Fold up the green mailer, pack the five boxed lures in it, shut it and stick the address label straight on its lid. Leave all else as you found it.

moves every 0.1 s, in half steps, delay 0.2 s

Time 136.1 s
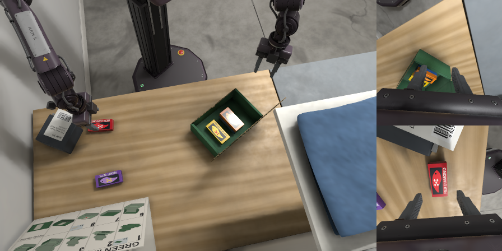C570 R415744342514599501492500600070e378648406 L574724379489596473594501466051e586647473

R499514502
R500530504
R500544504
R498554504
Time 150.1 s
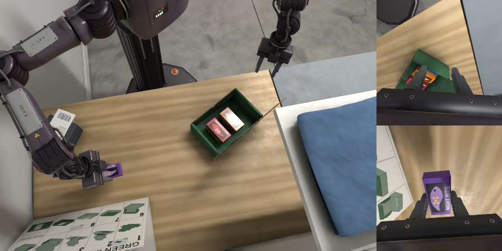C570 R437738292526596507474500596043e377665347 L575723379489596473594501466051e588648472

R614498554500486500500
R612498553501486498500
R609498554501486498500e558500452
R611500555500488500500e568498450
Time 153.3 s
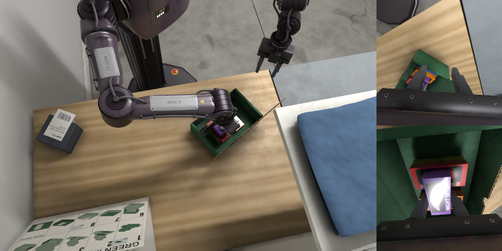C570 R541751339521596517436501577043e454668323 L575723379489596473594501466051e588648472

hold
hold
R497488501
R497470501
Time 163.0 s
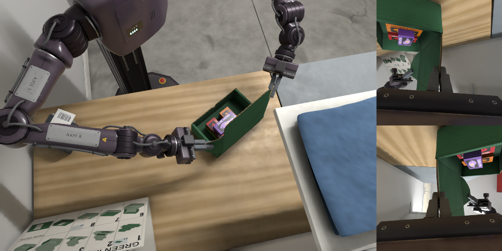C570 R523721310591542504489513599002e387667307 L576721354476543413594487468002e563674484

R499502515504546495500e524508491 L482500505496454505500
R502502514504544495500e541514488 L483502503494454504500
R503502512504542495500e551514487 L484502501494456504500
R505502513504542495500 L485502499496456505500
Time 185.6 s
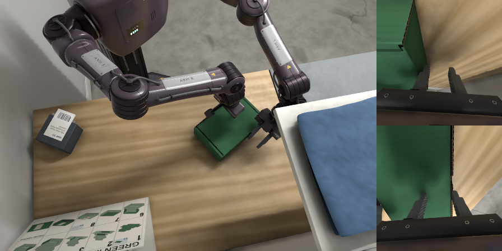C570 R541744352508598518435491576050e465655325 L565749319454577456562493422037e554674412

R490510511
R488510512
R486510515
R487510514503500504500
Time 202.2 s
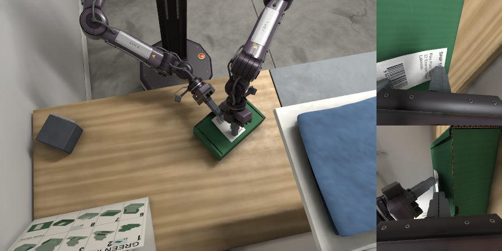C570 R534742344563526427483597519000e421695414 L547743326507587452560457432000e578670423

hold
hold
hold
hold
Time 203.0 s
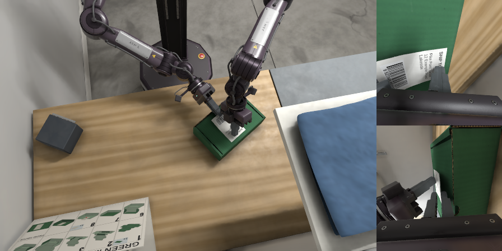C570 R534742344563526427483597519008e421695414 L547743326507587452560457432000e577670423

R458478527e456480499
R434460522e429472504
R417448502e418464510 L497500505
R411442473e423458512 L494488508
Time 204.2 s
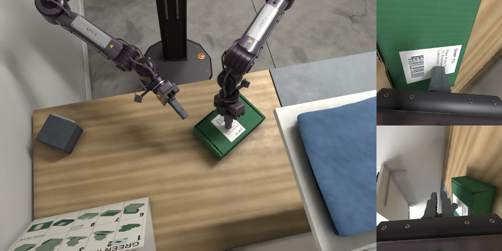C570 R500720333563526427483597520008e391679419 L541744332507588452560458432000e580671425

L501500503e495492496
L497486505e495488496
L488478516
L475482534
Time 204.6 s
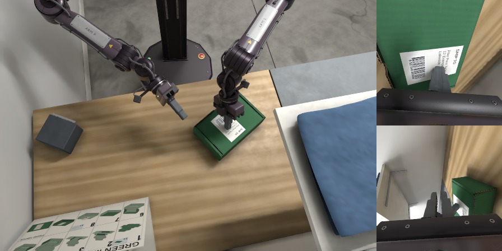C570 R500720333563526427483597519008e391679419 L541744332507587452560458432000e580670425

L470496539
L479510525
L490516511
L498518504
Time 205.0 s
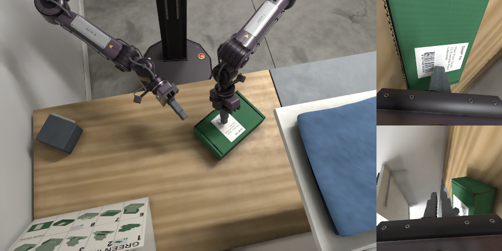C570 R500720333563526427483597519008e391679419 L536741338507587452560458432000e581670425

L501514503
L501506503
hold
hold
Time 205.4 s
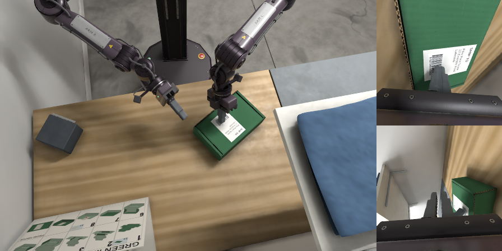C570 R500720333563526427483597519008e391679419 L535744339507587452560457432000e581671425

hold
hold
hold
R497498501
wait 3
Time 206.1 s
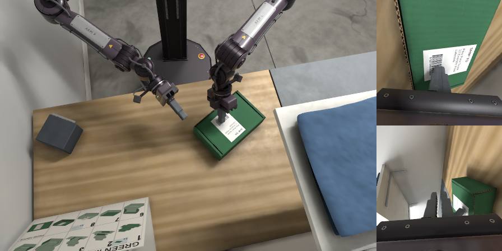C570 R500720333563526427483597519008e391679419 L535744339507587452560457432000e581671425

R490486493500500500540 L501492503500500500540
R479472483500500500540 L500478504500500500540
R473464478500500500540 L505452513502500501540
R475466483500500500540e493478501 L515434529501498503540
R484476492500500500540 L531434555503496504540
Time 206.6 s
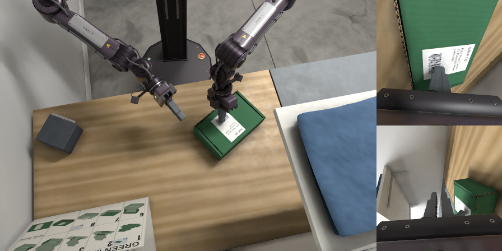C570 R497716330563526427483597520018e389677420 L535741339507588452560458432008e582669426

R496492500500500500540e504498497 L544440579505494504540e555464544
L554442588504492506536e561444558
L554446588506494507500e554432563
R501498503 L548452580506494505500e546436566
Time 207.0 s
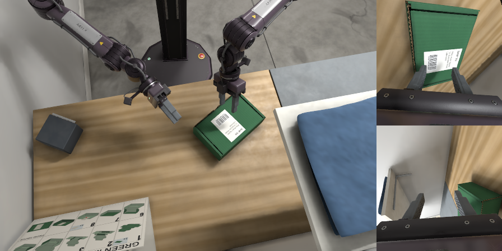C570 R494713328563526427483597520076e388674420 L543727352506589454563461433065e594660436

L542460571506494505500e534454558
L529472551505496504500e523470544
L518484533e510482525
L507492517502498501500
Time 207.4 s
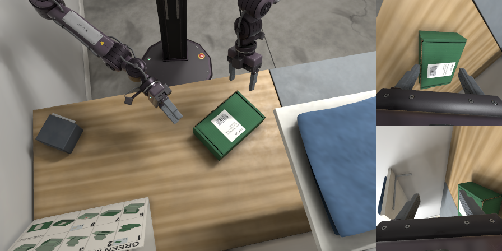C570 R494712328563526427483597520080e388675420 L553717368504590457568466435080e603650450

hold
hold
hold
hold
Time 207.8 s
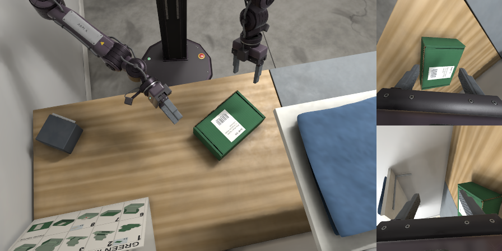C570 R495713328563526427483597520080e388675420 L555716371504591458569467435080e604649452

hold
hold
R496498503 L496498503
hold
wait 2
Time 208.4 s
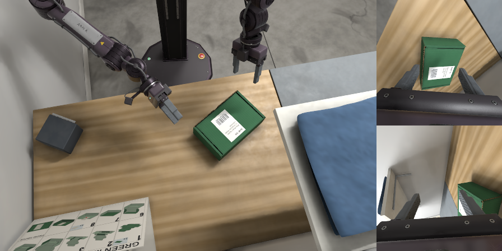C570 R494712328563526427483597520080e388675420 L555716371504591458569467435080e604649452

L499498502
hold
hold
hold
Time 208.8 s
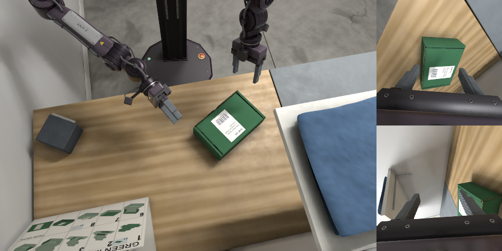C570 R494712328563526427483597520080e388675420 L555716371504591458569467435080e604649452

hold
hold
hold
hold
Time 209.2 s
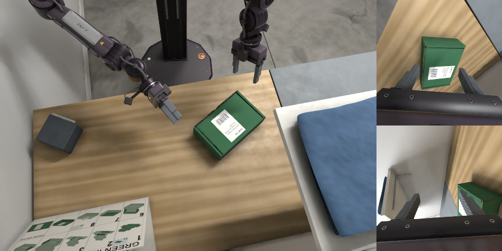C570 R494712328563526427483597520080e388675420 L555716371504591458569467435080e604649452

done
